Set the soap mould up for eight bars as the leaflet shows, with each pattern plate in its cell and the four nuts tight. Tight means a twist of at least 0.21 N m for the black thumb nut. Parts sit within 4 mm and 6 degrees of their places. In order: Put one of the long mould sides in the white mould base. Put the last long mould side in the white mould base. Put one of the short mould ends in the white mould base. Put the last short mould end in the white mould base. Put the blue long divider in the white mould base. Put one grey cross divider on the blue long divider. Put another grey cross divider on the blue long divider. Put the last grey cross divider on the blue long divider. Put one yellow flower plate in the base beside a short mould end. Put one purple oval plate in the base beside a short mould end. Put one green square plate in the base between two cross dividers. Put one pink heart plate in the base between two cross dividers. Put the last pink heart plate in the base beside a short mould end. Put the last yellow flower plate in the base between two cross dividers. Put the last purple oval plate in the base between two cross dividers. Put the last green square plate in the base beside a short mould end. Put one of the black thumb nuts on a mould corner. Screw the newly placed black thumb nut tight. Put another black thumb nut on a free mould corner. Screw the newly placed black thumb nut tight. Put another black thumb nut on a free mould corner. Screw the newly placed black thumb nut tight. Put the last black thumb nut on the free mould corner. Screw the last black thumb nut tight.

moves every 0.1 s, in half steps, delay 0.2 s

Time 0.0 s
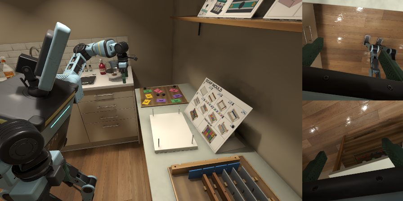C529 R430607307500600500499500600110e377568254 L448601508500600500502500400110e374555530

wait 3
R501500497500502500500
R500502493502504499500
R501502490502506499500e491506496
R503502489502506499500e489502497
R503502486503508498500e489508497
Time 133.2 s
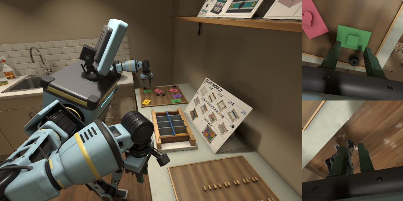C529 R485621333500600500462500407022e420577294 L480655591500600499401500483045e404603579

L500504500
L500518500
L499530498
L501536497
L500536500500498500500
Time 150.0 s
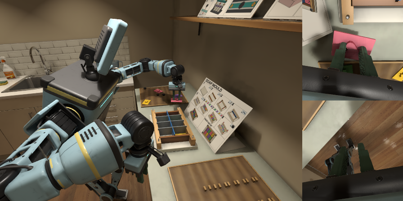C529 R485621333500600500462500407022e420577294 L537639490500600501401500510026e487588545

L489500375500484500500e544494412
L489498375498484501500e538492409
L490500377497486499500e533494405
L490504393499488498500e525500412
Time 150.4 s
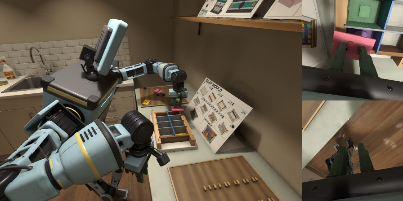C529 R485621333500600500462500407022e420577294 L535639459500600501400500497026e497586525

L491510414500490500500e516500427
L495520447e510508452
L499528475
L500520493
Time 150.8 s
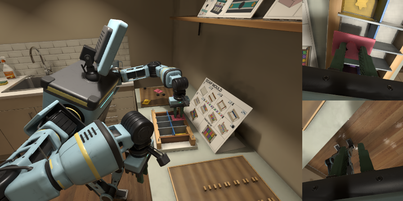C529 R485621333500600500462500407022e420577294 L533641440500600501401500490026e501587509

L500506500
hold
L500500500500498500500
hold
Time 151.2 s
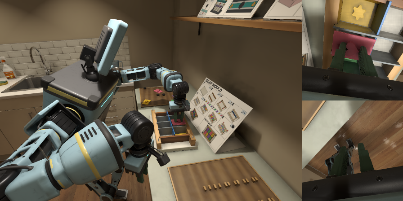C529 R485621333500600500462500407022e420577294 L533644439500600501400500490026e501588509

hold
hold
L500502500
L500504500
L500506500500502500500
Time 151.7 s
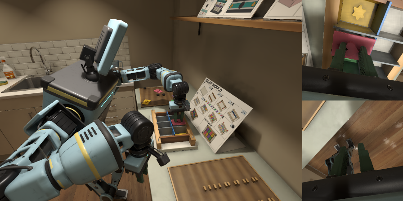C529 R485621333500600500462500407022e420577294 L533644439500600501401500489026e501588508

L500508500
L498508501
L500510500
L500510500
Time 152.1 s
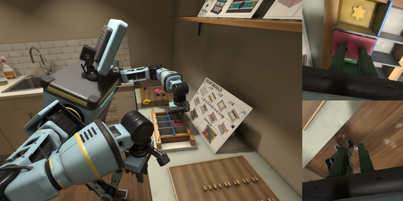C529 R485621333500600500462500407022e420577294 L533646439500600501400500490026e501589509

L500510500
L500510500
L500512500
L500512500
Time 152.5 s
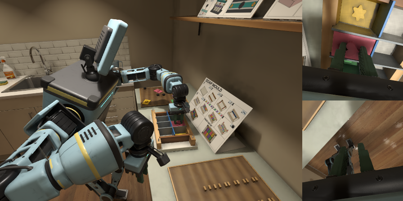C529 R485621333500600500462500407022e420577294 L533648439500600501400500490026e501591509

L500510500
L500510500
L500510500
L500510500
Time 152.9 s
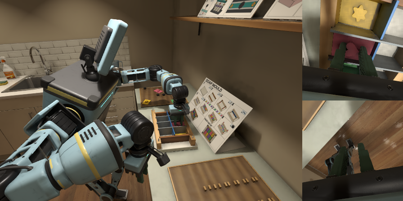C529 R485621333500600500462500407022e420577294 L533651439500600501400500490026e501592509

L500510500
L500510500
L500510500
L500512500
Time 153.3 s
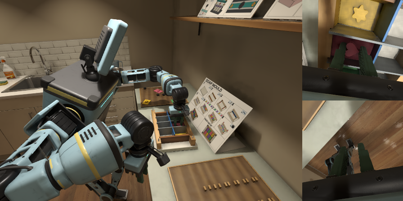C529 R485621333500600500462500407022e420577294 L533653439500600501400500490026e501593509

L500512500
L500510500
L500510500
L500510500
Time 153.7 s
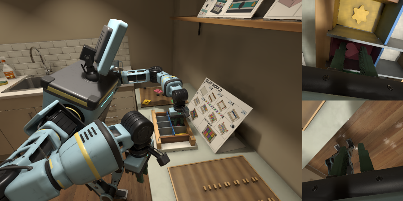C529 R485621333500600500462500407022e420577294 L533655439500600501400500490026e501595508

L500510500
L500510500
L500510500
L500510500
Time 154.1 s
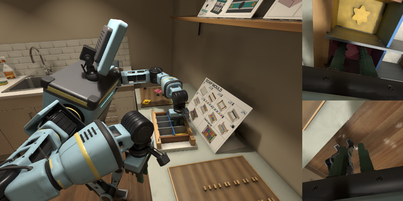C529 R485621333500600500462500407022e420577294 L533657439500600501400500490026e501596508

L502510499e498498501
L502510499
L500508500
L498508501
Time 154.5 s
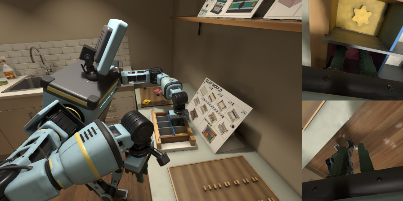C529 R485621333500600500462500407022e420577294 L534660439500600501400500490026e501596508

hold
hold
L500502500500500500519
hold
hold
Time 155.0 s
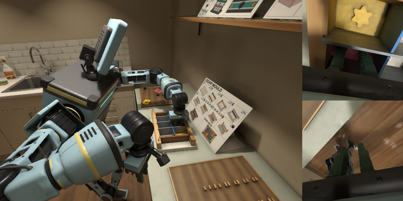C529 R485621333500600500462500407022e420577294 L533660439500600501400500490034e501597508

hold
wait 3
L500498500
L501482502
L503458501
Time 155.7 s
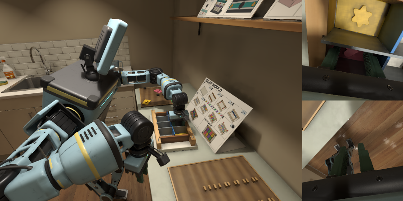C529 R485621333500600500462500407022e420577294 L533660439500600501400500490045e501597508

L501430502
L499402506e495446508
L493410535500506500500
L486450579500516500500
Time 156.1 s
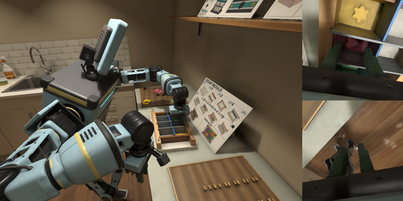C529 R485621333500600500462500407022e420577294 L533643441501600500400501491045e501589509

L482488612500520500500
L481500622500522500500
L480502623500522500500e454504608
L480504623501522502500e445500605
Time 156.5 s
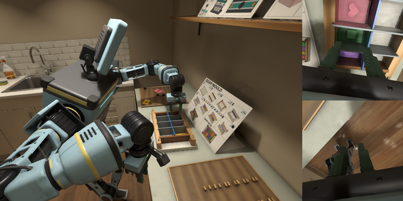C529 R485621333500600500462500407022e420577294 L530639461501600500400501504045e495587530

L480504623501522502500
L480504623503522501500
L479504621502522499500
L480504620500522500500
